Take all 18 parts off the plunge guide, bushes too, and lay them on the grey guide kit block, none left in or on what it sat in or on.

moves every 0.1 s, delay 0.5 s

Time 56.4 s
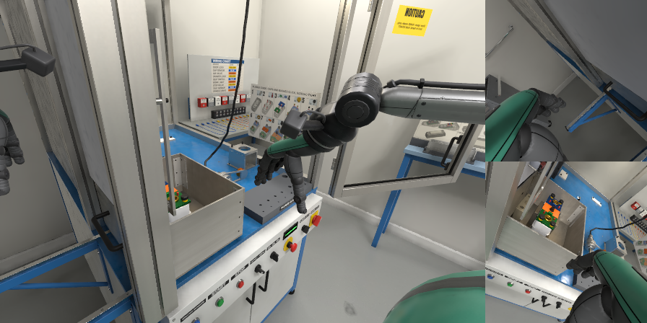C524 R522564345501600500443500582096t515488623i521606624m504606625r487607622l472604602e608515279 L409550334500600500557500418096t515512623i521394624m504394625r487393622l472396602e398541241 E464521

hold
Lt507496501i500497499m500499500
Lt537474501i501491496m500491499r500496499
Lt557443487i503475486m500478495r498487495l497496497
Lt549419467i505470479m500461483r496472485l494491493
Lt509413453i505473478m500465479r496470480l490484486
Lt485440464l491484485
Lt480470482i501495495m500492492l495492492
Lt489491496i500497497m501500500l498498497
Lt496503506i501506505m500525518r500511509l499502501
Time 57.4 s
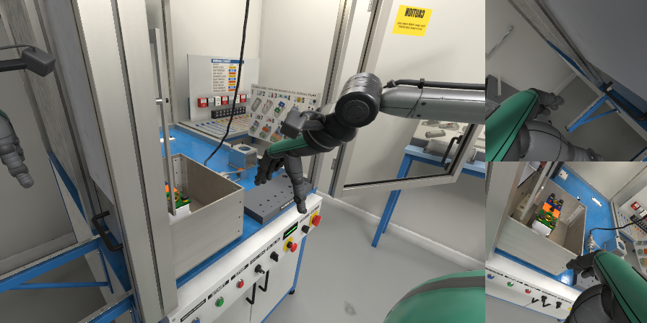C524 R522564345501600500443500582096t515488623i521606624m504606625r487607622l472604602e608515279 L409550334500600500557500418082t565474619i523378616m504377622r486384618l471394602e398541241 E464521

Lt491511513i502516512m501582518r503557521l502526513
Lt483517515i502525517m501606477r506597494l511566504
Lt476517511i502519511m501577440r506586451l516576471
Lt483509505r504543440l511548451
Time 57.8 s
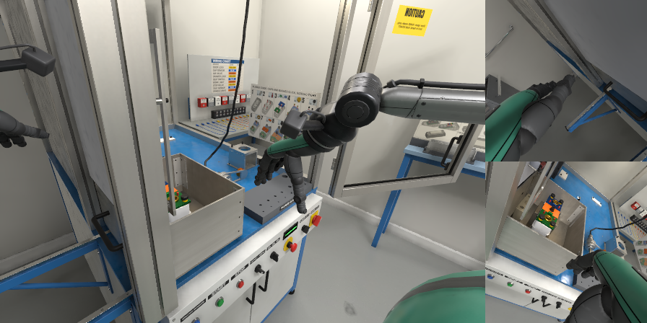C524 R522564345501600500443500582096t515488623i521606624m504606625r487607622l472604602e608515279 L409550334500600500557500418030t560399576i526361603m504348603r483358600l462382591e398541241 E464521

Lt491505502i500506503l507514464
Lt498503501r500499489l502499484
Lt500503501r500500497
Rm500498500 Lt500503500l500499496
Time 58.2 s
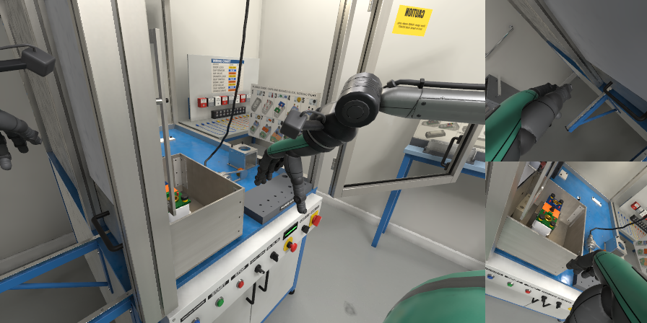C524 R522564345501600500443500582096t515488623i521606624m504606625r487607622l472604602e608515279 L409550334500600500557500418000t546413592i529381617m505449604r488441611l470433603e398541241 E464521

Ri498500500m500481499r500489501l500498501
Ri496500500m500456485r500458494l502476507
Ri495500500m502445462r502437467l506446496
Rm502460457r503450448l507440468
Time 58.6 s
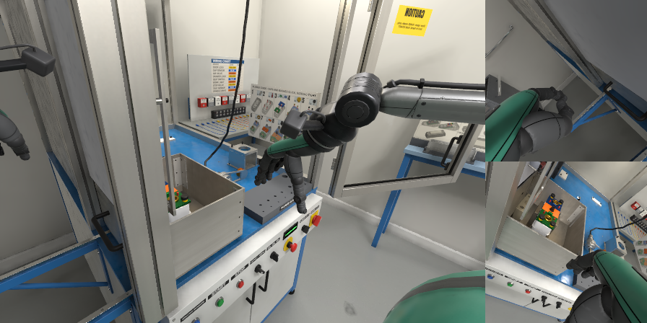C524 R522564345501600500443500582096t515488623i521606624m504606625r487607622l472604602e608515279 L409550334500600500557500418000t533420595i529389621m505460564r490462560l478463557e398541241 E464521

Ri498500500m502483470l505462455
Rl501489465
Rm500499494l500500486
Rm500500495r500501495l500501494
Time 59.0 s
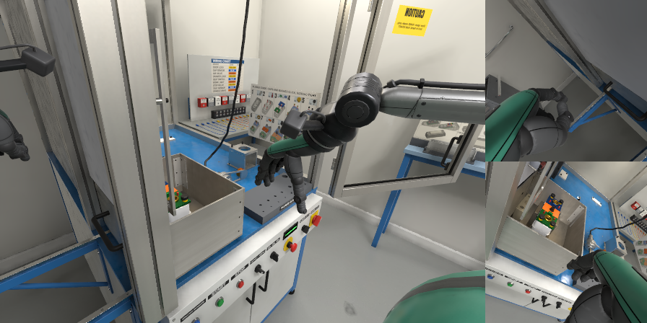C524 R522564345501600500443500582085t515488623i518605624m504571617r487576620l473588608e608515279 L409550334500600500557500418000t533422595i529390621m505460564r490463559l478462554e398541241 E464521

hold
R500501500e500496501 L500501500e500498499
Re500491502 Le500496497
Re501487502 Le500493496
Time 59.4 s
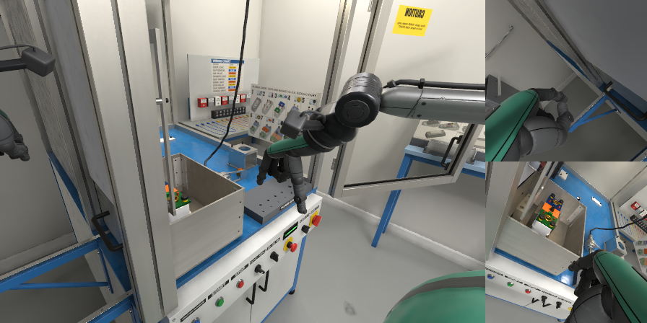C524 R522564345501600500443500582072t515488623i515605624m506543579r490539571l478538564e608515279 L409550334500600500557500418000t533422595i529390621m505460564r490463559l478462554e398541241 E464521

Re501486503 Le500492495
Re501484504 Le500491495
Re500482504 Le500490494
Re500482504 Le500489494
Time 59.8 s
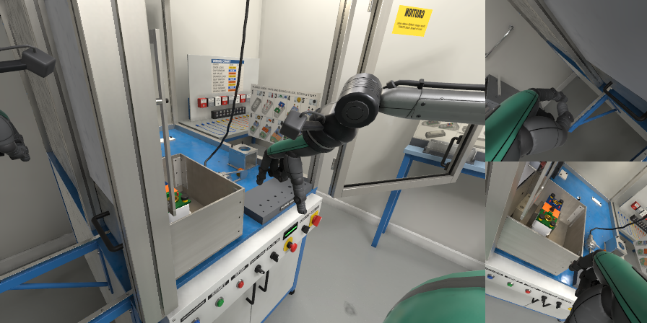C524 R522565345501600500443501582072t515488623i515606624m506543574r490540566l478539560e608515279 L408551334500600500557500418000t533422595i529390621m505460564r490463559l478462554e398541241 E464521

Re500484505 Le500490495
R500500500e500485505 Le500491495
Re500487504 L500500500e500492496
R500499500e500490503 L500499500e500493497
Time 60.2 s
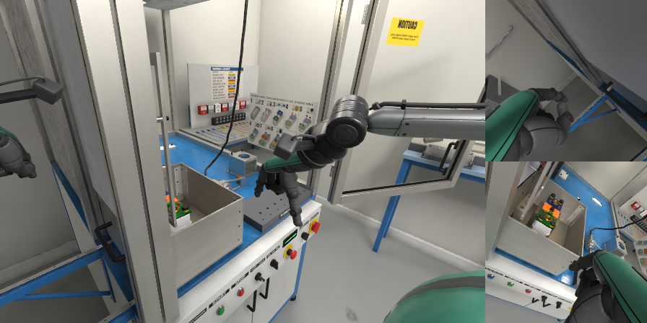C523 R520573347501600500443501582072t515488623i515606624m506543574r490540566l478539560e607516283 L407559336500600500557500418000t533422595i529390621m505460564r490463559l478462554e396545241 E464521

Re500494502 Le500496498
hold
hold
hold
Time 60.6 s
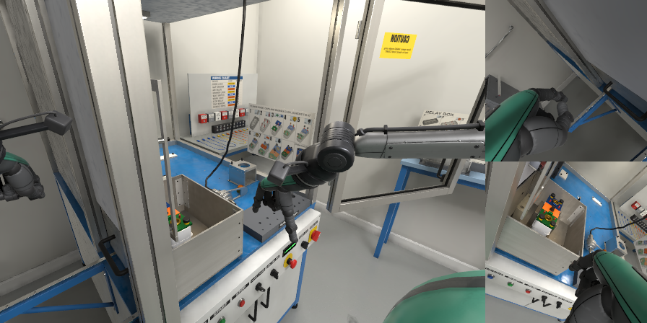C522 R519582350501600500443501582072t515488623i515606624m506543574r490540566l478539560e605518287 L405568338500600500557500418000t533422595i529390621m505460564r490463559l478462554e395550241 E464521

hold
hold
hold
R499499500
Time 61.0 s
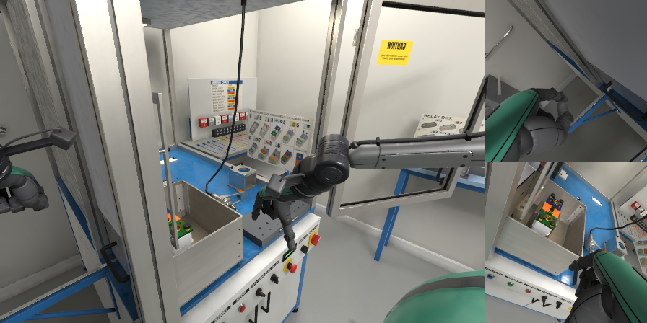C522 R519585350501600500443501582072t515488623i515606624m506543574r490540566l478539560e605519288 L405571339500600500557500418000t533422595i529390621m505460564r490463559l478462554e395551241 E464521

R496499501501498499500
R492499502501495499500
R488498504501493499500e499516515
R484497506502492498500e498524521
R482497507503490498500e496528523
R481496508503489499500e495534523
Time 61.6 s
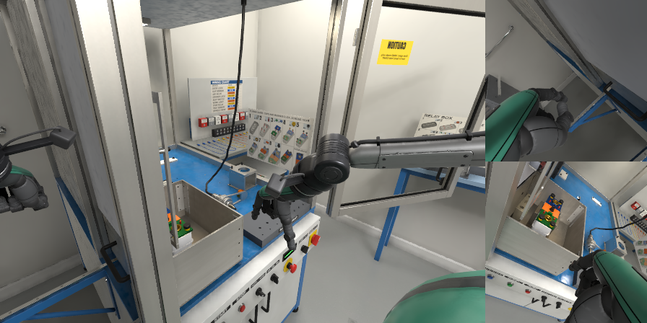C522 R518584350501600500443500582072t515488623i515606624m506543574r490540566l478539560e605520289 L405571339500600500557500418000t533422595i529390621m505460564r490463559l478462554e395551241 E464521

R481494508502490499500e492538524
R483495509502491500500
R486497511501491501500
R490498512500492501500e484551517
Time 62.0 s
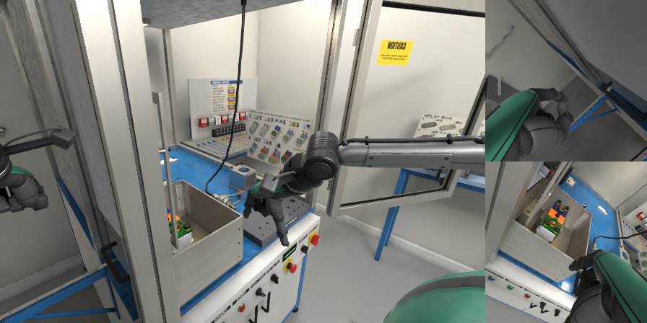C522 R513584352503600503434500575072t515488623i515606624m506543574r490540566l478539560e604529298 L405571339500600500557500418000t533422595i529390621m505460564r490463559l478462554e395551241 E464521

R496501511499494501500e482551512
R501505510498496502500e484549505
R504508509496497502500e484544501 L500499499
R506510508495498501500e484540499
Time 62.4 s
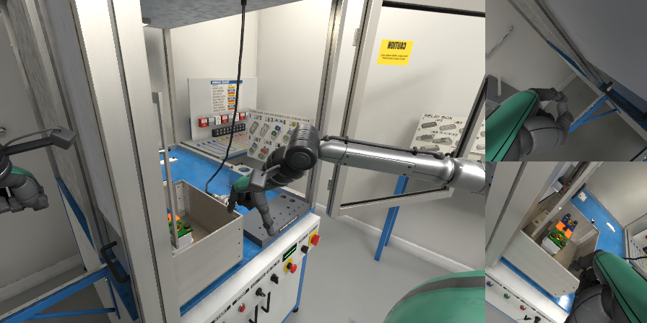C522 R505582357503600506423499564072t515488623i515606624m506543574r490540566l478539560e600547307 L405571339500600500557500418000t533422595i529390621m505460564r490463559l478462554e395551241 E464521

R508511506496498501500e485534496
R508512504496499501500e488528495
R506510502496499501500e491520496
R504507501e494512497
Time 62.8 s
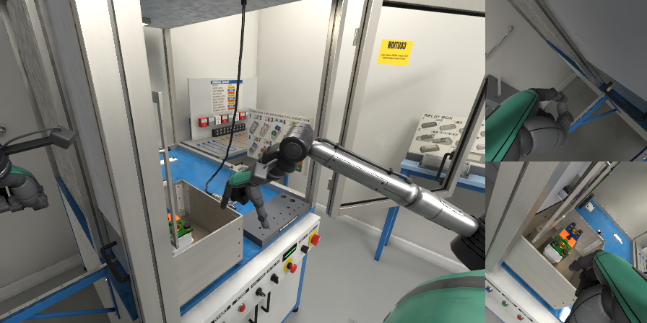C522 R504583361500600504418498557072t515488623i515606624m506543574r490540566l478539560e592568310 L405570339500600500557500418000t533422595i529390621m505460564r490463559l478462554e395551241 E464521

R502502501499500500500e497505499
R501500500
hold
hold
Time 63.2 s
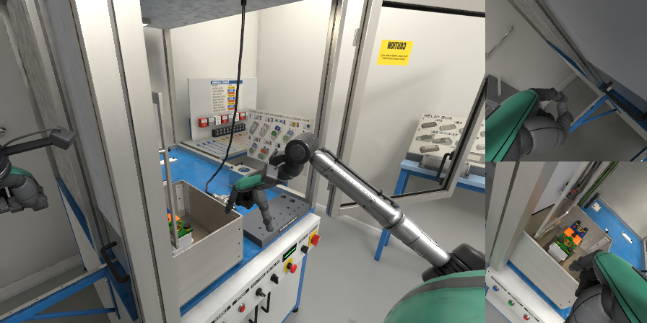C522 R507588364498600497417500555072t515488623i515606624m506543574r490540566l478539560e587581309 L405571339500600500557500418000t533422595i529390621m505460564r490463559l478462554e394551241 E464521

hold
L501501499
L502506493499499498500
L505514482496498494500e492505487
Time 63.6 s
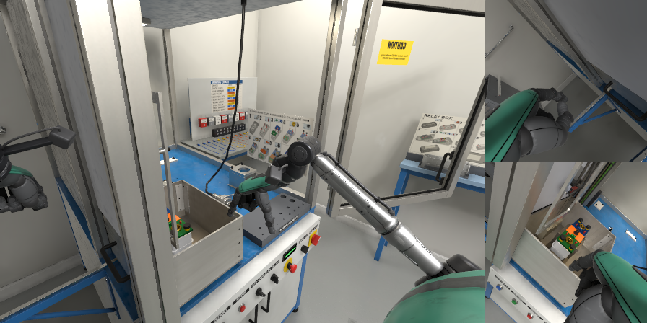C522 R508589364497600495416501555072t515488623i515606624m506543574r490540566l478539560e586582308 L405570339500600500557500418000t533422595i529390621m505460564r490463559l478462554e395551241 E464521

L509524468493497490500e487505479
L513533454490496487500e484508472
L518540440486495484500e482511463
L523543427482494482500e483511458
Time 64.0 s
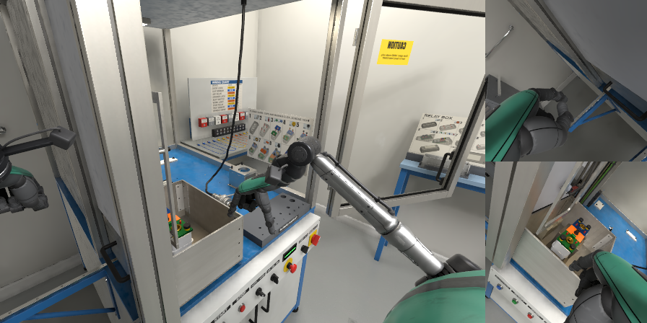C522 R508589364497600495416501555072t515488623i515606624m506543574r490540566l478539560e586582308 L406572336503600499558498419000t533422595i529390621m505460564r490463559l478462554e394552240 E464521

L527541417479493483500e485509455
L531537412476493484500e488507454
L532530412475493485500e492505457
L530521418476494487500e495502460
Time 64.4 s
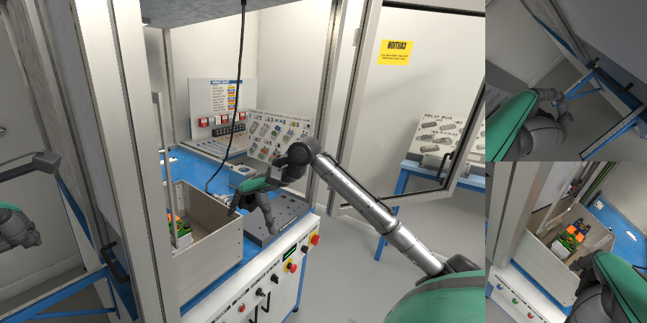C522 R508590364497600495416501555072t515488623i515606624m506543574r490540566l478539560e586582308 L411585318520597486560477424000t533422595i529390621m505460564r490463559l478462554e387556228 E464521

L526514429479495490500e497501466
L520507446483496493500
L513503467489498495500
L505500487
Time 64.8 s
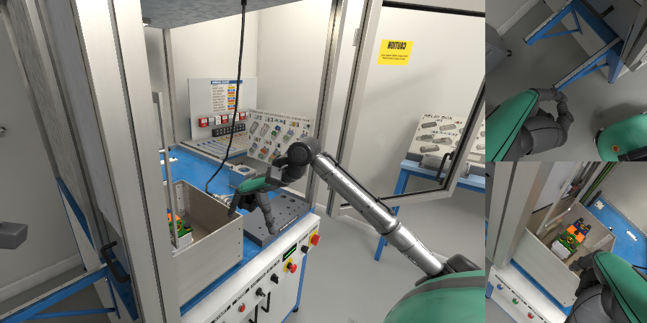C522 R508589364497600495416501555072t515488623i515606624m506543574r490540566l478539560e586582308 L426602276545578458558438447000t533422595i529390621m505460564r490463559l478462554e381559208 E464521

L501500497498500499500
hold
hold
L500499500
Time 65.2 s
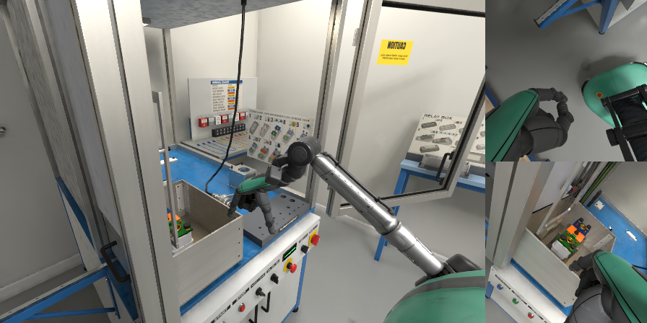C522 R508589364497600495416501555072t515488623i515606624m506543574r490540566l478539560e586582308 L433604256554565446554425463000t533422595i529390621m505460564r490463559l478462554e380559196 E464521

B500498502
B500494505
B500489510
B499484515
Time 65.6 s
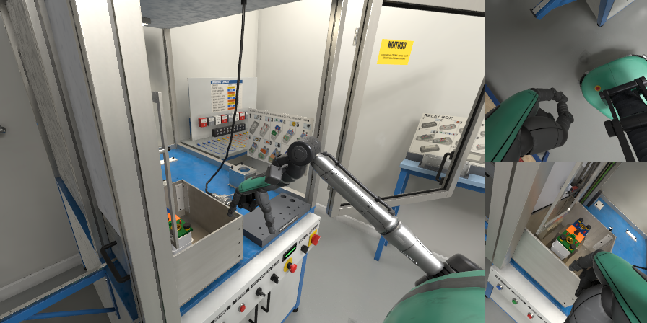C522 R508589364497600495416501555072t515488623i515606624m506543574r490540566l478539560e586582308 L433604255554564445554423464000t533422595i529390621m505460564r490463559l478462554e380559196 E464521

B499478519
B500473524
B500469528
B499465532
B500461535
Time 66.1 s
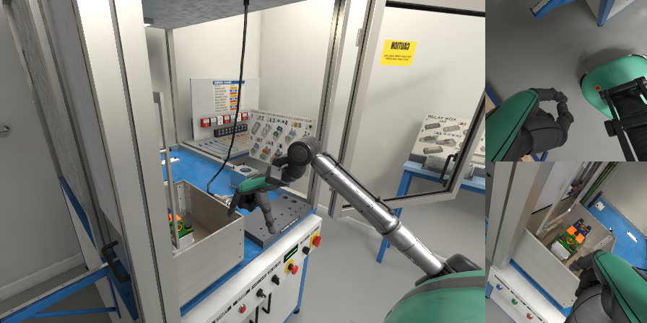C521 R508589364498600495416501555072t515488623i515606624m506543574r490540566l478539560e587582310 L434604255555564445553423464000t533422595i529390621m505460564r490463559l478462554e382559196 E464521

B500457539
B500454542
B500451544
B500449546
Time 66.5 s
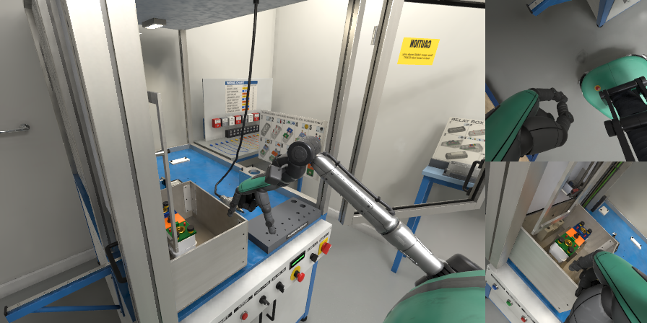C522 R508589364498600495416501555072t515488623i515606624m506543574r490540566l478539560e587582311 L434604255555564445553423464000t533422595i529390621m505460564r490463559l478462554e383559196 E464521

B500447548
B501445550
B501443551
B500443552
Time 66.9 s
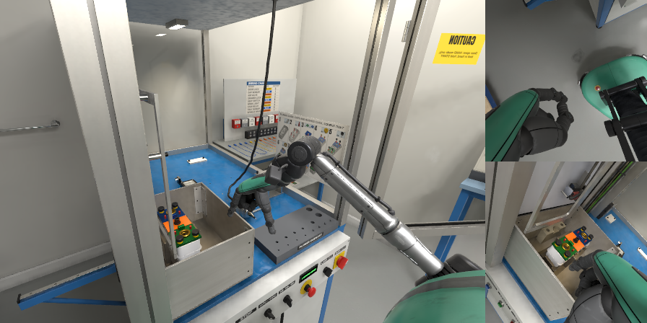C522 R508589364498600495416501555072t515488623i515606624m506543574r490540566l478539560e587582312 L433604255555564445553423464000t533422595i529390621m505460564r490463559l478462554e383559196 E464521

B500443552
B501443551
B501444550
B500446549
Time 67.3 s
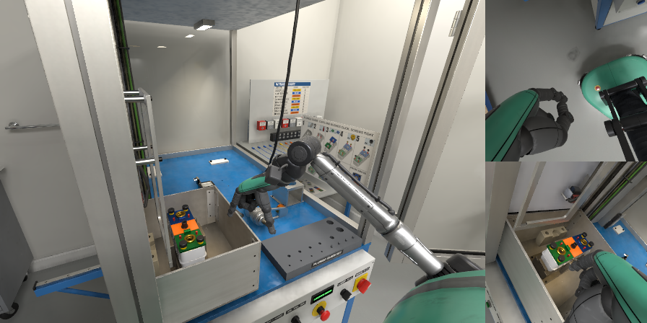C521 R508589364498600495416501555072t515488623i515606624m506543574r490540566l478539560e587582312 L433604255554564445553423464000t533422595i529390621m505460564r490463559l478462554e384559196 E464521

B500447548
B500449546
B500452543
B500455540
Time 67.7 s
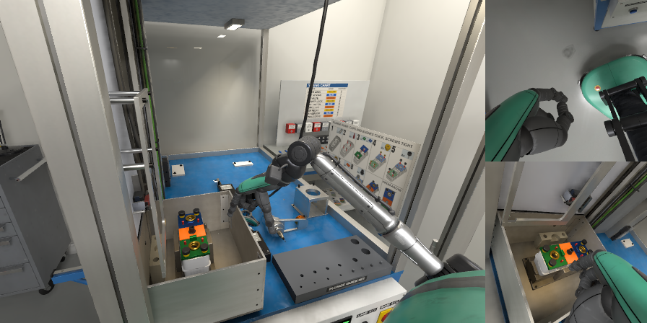C522 R508589364497600495416501555072t515488623i515606624m506543574r490540566l478539560e587582312 L433604255554564445554424464000t533422595i529390621m505460564r490463559l478462554e383559196 E464521

B500458538
B500463535
B500467530
B499471526
